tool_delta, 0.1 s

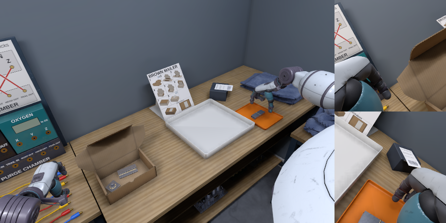R 480 729 1032, 1 100 -1, -57 2 82, 68, tips 21 -2 153, 22 118 155, 8 54 93. L -431 623 491, -1 89 45, 30 43 -85, 30, tips 21 -23 153, 22 -93 154, 9 -54 93. Base. Camera 808, -5 57 82, 100 9 0

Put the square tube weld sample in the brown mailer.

R500500503500500500494t500505500i500496500m500500500 L500500500500500500499t500501500i500500500m500500500
